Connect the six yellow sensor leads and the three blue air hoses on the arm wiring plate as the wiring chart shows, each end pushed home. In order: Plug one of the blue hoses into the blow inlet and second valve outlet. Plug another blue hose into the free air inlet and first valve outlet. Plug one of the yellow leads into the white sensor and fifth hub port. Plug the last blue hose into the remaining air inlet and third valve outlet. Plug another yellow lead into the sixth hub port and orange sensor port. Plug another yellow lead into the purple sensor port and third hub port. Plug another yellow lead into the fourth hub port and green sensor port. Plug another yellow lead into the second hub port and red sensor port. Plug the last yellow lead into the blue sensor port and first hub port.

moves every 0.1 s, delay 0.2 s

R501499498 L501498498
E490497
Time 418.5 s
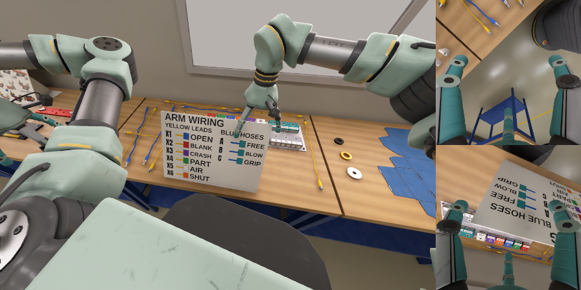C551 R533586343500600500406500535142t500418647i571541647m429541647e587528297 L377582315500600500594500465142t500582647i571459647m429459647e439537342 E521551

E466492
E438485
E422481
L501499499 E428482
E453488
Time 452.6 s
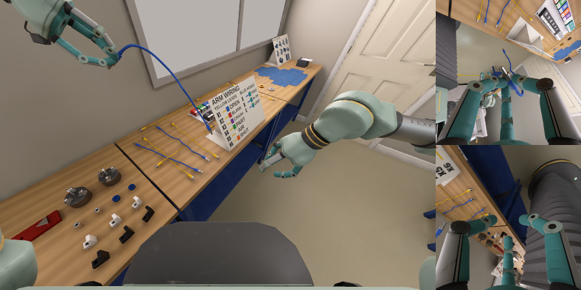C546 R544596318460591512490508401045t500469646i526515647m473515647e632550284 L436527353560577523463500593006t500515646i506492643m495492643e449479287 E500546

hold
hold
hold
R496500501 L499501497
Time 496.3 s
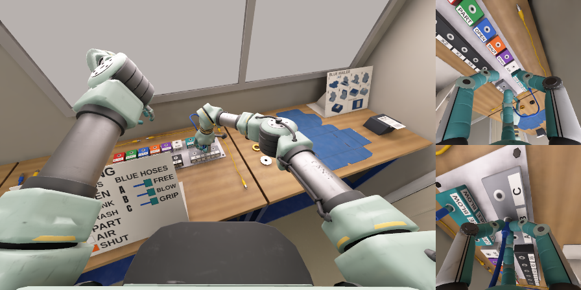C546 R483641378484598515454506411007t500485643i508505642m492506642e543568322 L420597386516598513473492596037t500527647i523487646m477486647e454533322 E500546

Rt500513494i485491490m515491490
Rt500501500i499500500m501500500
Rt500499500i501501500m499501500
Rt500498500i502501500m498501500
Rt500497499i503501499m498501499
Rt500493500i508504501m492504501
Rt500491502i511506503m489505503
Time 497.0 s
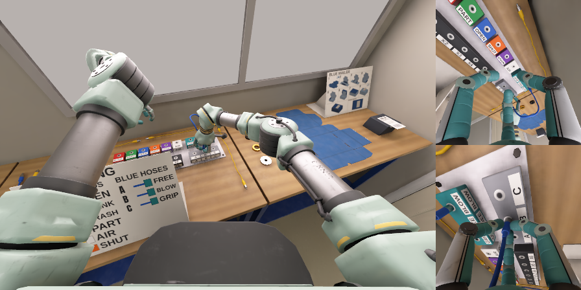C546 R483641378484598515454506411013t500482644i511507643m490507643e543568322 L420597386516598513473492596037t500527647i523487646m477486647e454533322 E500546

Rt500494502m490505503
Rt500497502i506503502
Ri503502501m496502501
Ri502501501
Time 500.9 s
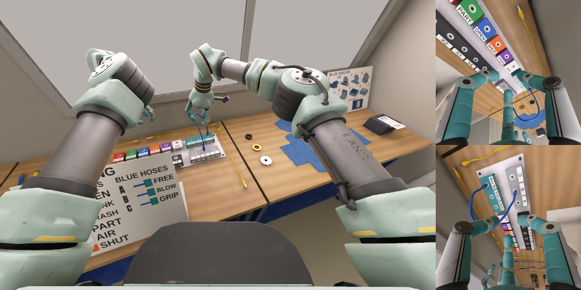C546 R483593378484598515454506411038t500473646i523513646m477513647e546538322 L420597386516598513473492596037t500527647i523487646m477486647e454533322 E500546

R504499492500501500500t500499500i501501500m499501500 L502500496t500504500i503498500m497499500
R507499484499503500500 L502502494500500499500
R513499471497506499500 L504506490501499497500m497499500
R518498459496510498500 L505509485502499495500
R523498446494513497500 L507513481503499494500
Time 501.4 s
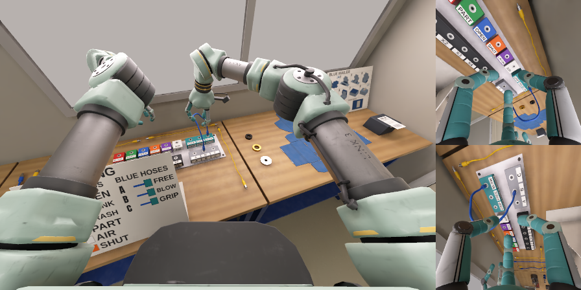C546 R484593376484598515453506412039t500473646i524514646m476514647e550537322 L421598385517598513473492596043t500530647i526485646m475485647e455533322 E500546

R526499436493515496500 L508515477503498493500
R529499430492517496500 L508517475503498493500
R529499427492518496500 L508518475502498493500
R530499427492518495500e534499496 L508519475502498493500
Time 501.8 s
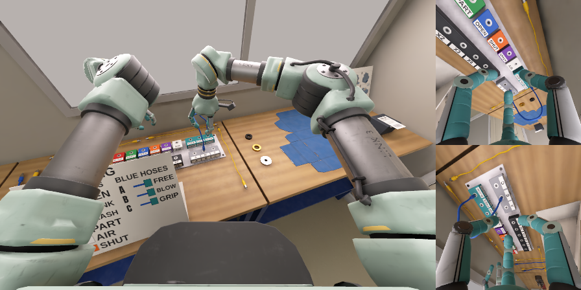C546 R490593360489599511442503419040t500473646i524514646m476514647e562534322 L422602380523596516471491595044t500531647i526485646m474485647e458531321 E500546

R529499427493518495500e529501496 L507519475502498492500
R528499433493517495500 L507517477502498493500
R524499440494515495500 L506515479502499493500
R519499453495511496500 L505511484502499495500
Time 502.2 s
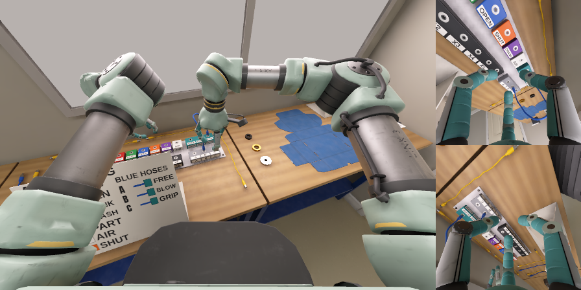C546 R500593336496600505426500433040t500473646i524514646m476514647e572533321 L425609372531593519468491594045t500531647i526485646m474485647e460531321 E500546

R514499465496508497500 L503508488
R508499479 L502504492
R505500489 L501502496500500499500
R502500495499501499500 L501500498
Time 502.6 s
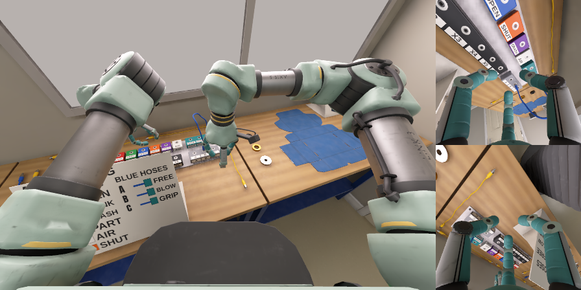C546 R505593324499600501419500441040t500473646i524514646m476514647e576533320 L426612369535591521467491594045t500531647i526485646m474485647e461531321 E500546

hold
hold
hold
hold
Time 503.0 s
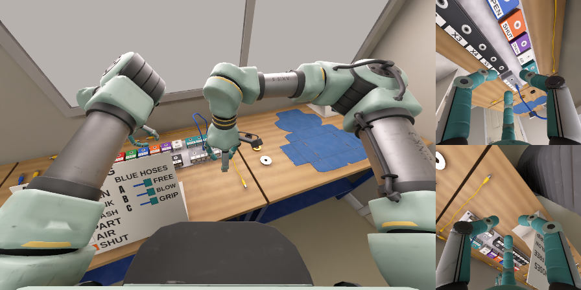C546 R506593322500600500418500442040t500473646i524514646m476514647e576533320 L426613368536591521467492594045t500531647i526485646m474485647e460531321 E500546

hold
L500498499
R500499499 L499498499
hold
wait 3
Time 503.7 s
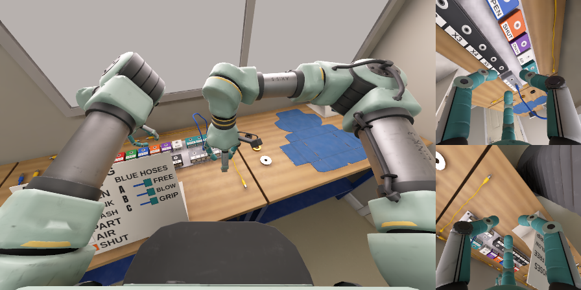C546 R506593322500600500418500442040t500473646i524514646m476514647e576533320 L426613368536591521467492594045t500531647i526485646m474485647e460531321 E500546

B499501500
B498505499
B495510498
B493516497
B490521496
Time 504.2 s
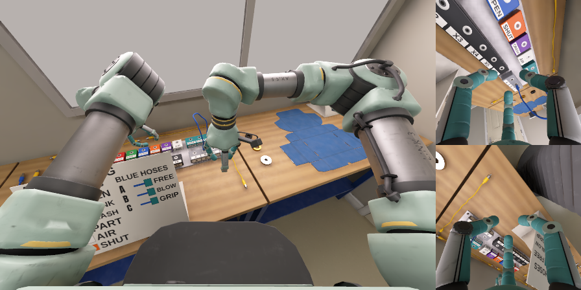C546 R505593322500600500418500442040t500473646i524514646m476514647e575533320 L426613368535591521467492594045t500531647i526485646m474485647e460531321 E500546

B487527495
B485532494
B483537493
B481541492
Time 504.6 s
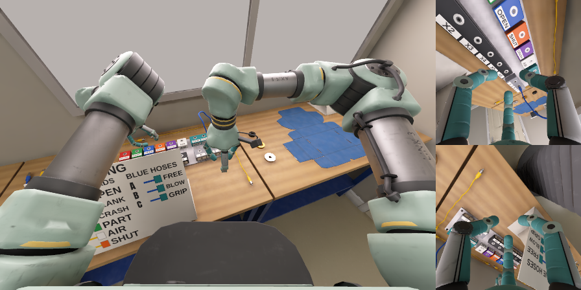C546 R505593322500600500419500442040t500473646i524514646m476514647e575533320 L426612368536591521467492594045t500531647i526485646m474485647e459531321 E500546

B478546492
B477550491
B475554490
B474557489
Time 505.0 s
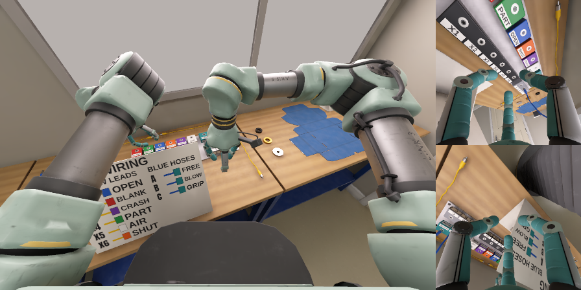C546 R506593322500600500418500442040t500473646i524514646m476514647e575533320 L426612368535591521467492594045t500531647i526485646m474485647e459531321 E500546

B472561489
B471563488
B469565488
B469567488
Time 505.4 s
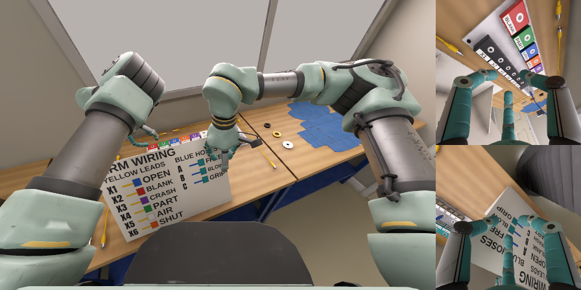C546 R506593322500600500418500442040t500473646i524514646m476514647e575533320 L426613368536591521467492594045t500531647i526485646m474485647e460531321 E500546

B468569487
B468570487
B468570487
B468570487
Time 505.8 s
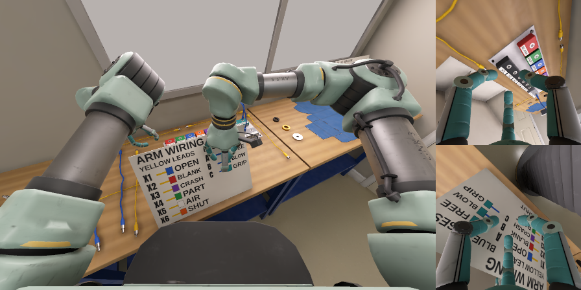C546 R506593323500600500418500442040t500473646i524514646m476514647e575533320 L426613368536591521467492594045t500531647i526485646m474485647e460531321 E500546

B468569487
B468569487
B469567488
B470566488
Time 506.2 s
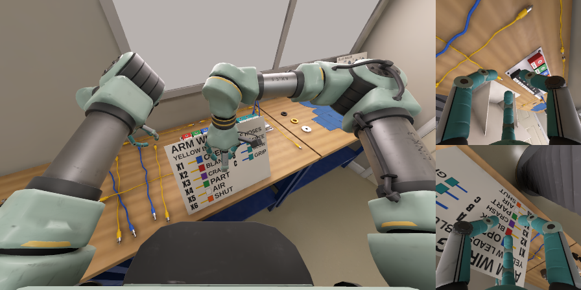C546 R506593323500600500418500442040t500473646i524514646m476514647e576533320 L426613368536591521467492594045t500531647i526485646m474485647e460531321 E500546

B471563488
B472561488
B473558489
B475554490
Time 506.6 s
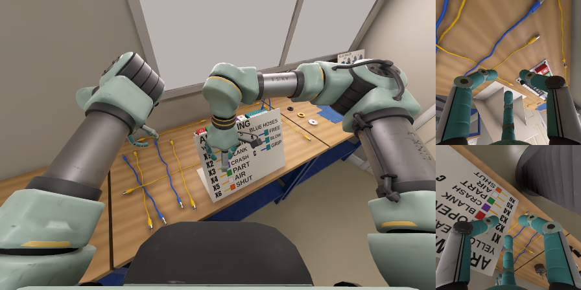C546 R506593323500600500418500442040t500473646i524514646m476514647e579533322 L426613369536591521467492594045t500531647i526485646m474485647e463531323 E500546

B477550491
B478546492
B480542492
B483537493
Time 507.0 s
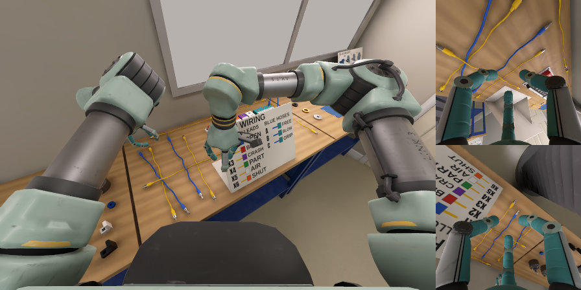C546 R506593323500600500418500442040t500473646i524514646m476514647e576533321 L426613369536591521467492594045t500531647i526485646m474485647e461531321 E500546

B485533494
B487528495
B489522496
B492516497
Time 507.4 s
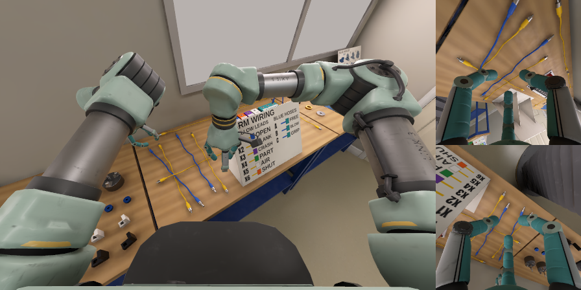C546 R506593323500600500418500442040t500473646i524514646m476514647e577533321 L426613369536591521467492594045t500531647i526485646m474485647e461531321 E500546

B495511498
hold
hold
hold
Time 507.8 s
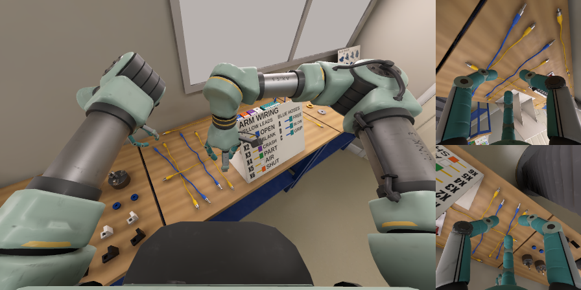C546 R506593323500600500418500442040t500473646i524514646m476514647e577533321 L427613369536591521467492594045t500531647i526485646m474485647e461531322 E500546

hold
hold
hold
R499505499 L500500498
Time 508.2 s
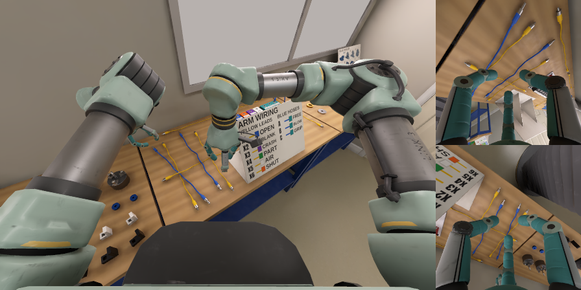C546 R506593322500600500418500442040t500473646i524514646m476514647e575533320 L426613368536591521467492594045t500531647i526485646m474485647e460531321 E500546

R499513502 L501501499
R498527506 L503504500
R496540509 L504507500
R494553511500501500500 L504509500500501500500
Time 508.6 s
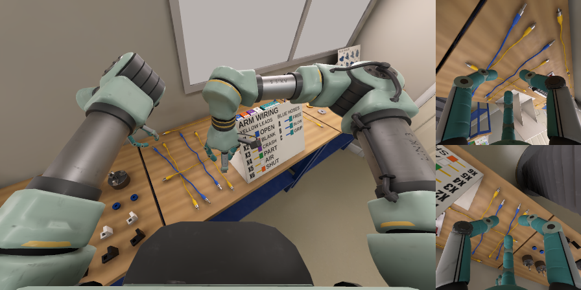C546 R506596323500600500418500442040t500473646i524514646m476514647e575536321 L426613369536591521467492594045t500531647i526485646m474485647e460532321 E500546

R493563513 L504511499
R492569514 L504512499
R493571515 L504513499
R494567514 L505512499
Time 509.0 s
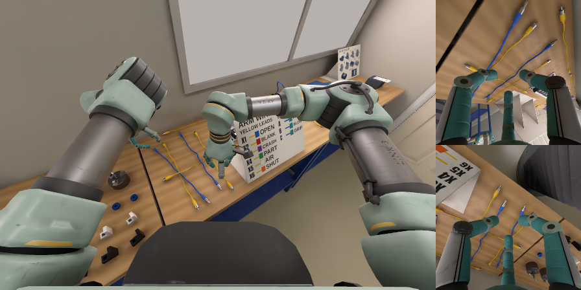C546 R503614327501600499418500443040t500473646i524514646m476514647e572548323 L427617369536591520467492594045t500531647i526485646m474485647e461534322 E500546

R494560512501501500500 L504510499501501500500
R496546509 L504507499
R497533506 L502505499
R498518503
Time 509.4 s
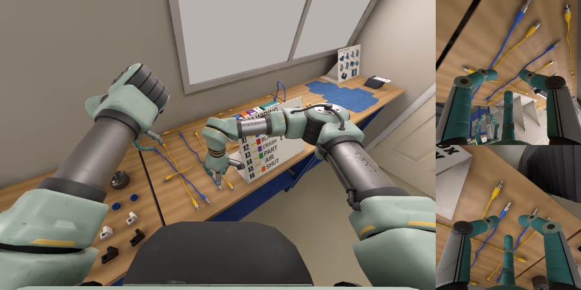C546 R501634332501600499418500443040t500473646i524514646m476514647e569561323 L428621369536591521468491594045t500531647i526485646m474485647e461537322 E500546

R499509500
hold
hold
hold
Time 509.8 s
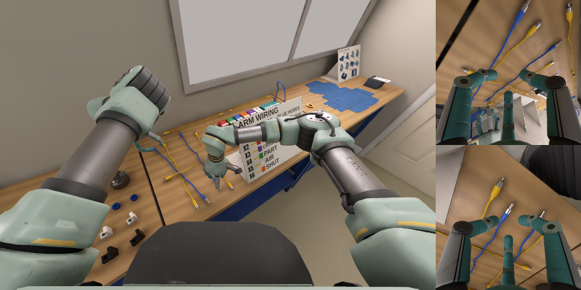C546 R501639333501600500417501444040t500473646i524514646m476514647e568564323 L429622369536591521468491594045t500531647i526485646m474485647e461537322 E500546

hold
R501502499
R501507499
R501515499500499501500
R501521499
R501526499
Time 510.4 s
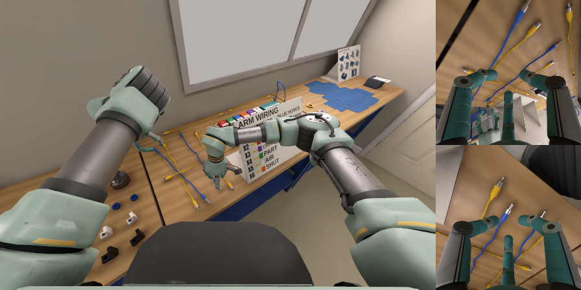C546 R501640333501600500417501444040t500473646i524514646m476514647e568566323 L429622369536591521468491594045t500531647i526485646m474485647e461537322 E500546

R501527500t500503500i497498500m504498500
R501524499t500504500i496498500m505497500
R501518499t500504500i496498500m505497500
R501511499t500504500i496498500m505497499
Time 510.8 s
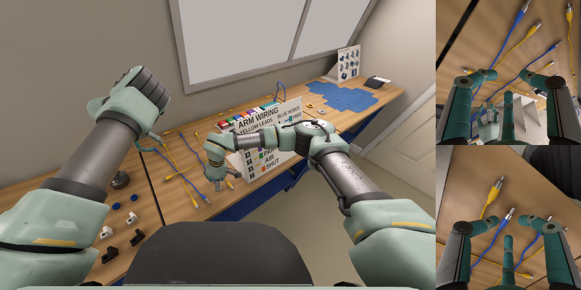C546 R501648333500600500418500443037t500474646i523513647m477513647e568571322 L429622369536591521468491594045t500531647i526485646m474485647e461537322 E500546

R500506499t500504500i496498500m505497499
Rt500504500i496498500m505497500
Rt500504500i496498500
Rt500504500i496498500m504498500 L501499499
